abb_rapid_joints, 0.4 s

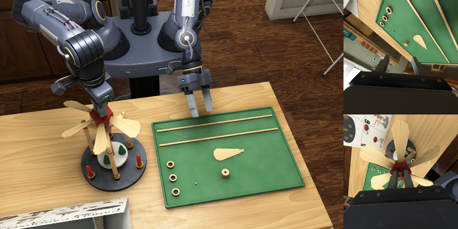R joints 9 44 53 57 -51 103 -91, 559 -167 297, 1 0 -100, -86 -51 -1, 17. L joints -60 31 -47 117 -81 17 134, 529 134 189, 72 12 -68, -51 76 -40, 63. Torso joints 530. Base. Camera 1182 -77 1082, -59 10 -80, 17 99 1
T_ROB_R: MoveAbsJ [9.2,44.1,52.9,56.5,-51.1,102.6,-90.5], vmax, fine, tool0;
T_ROB_R: g_MoveTo 16.9;
T_ROB_L: MoveAbsJ [-59.7,31.0,-46.6,117.5,-81.1,16.8,134.3], vmax, fine, tool0;
T_ROB_L: g_MoveTo 62.5;
Set_torso [530.4];
Set_base [0.0,0.0,0.0];

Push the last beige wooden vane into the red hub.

T_ROB_R: MoveAbsJ [9.6,44.6,54.3,56.5,-52.2,103.1,-103.3], vmax, fine, tool0;
T_ROB_R: g_MoveTo 0.0;
T_ROB_L: MoveAbsJ [-47.1,37.6,-38.1,107.6,-61.0,27.0,121.6], vmax, fine, tool0;
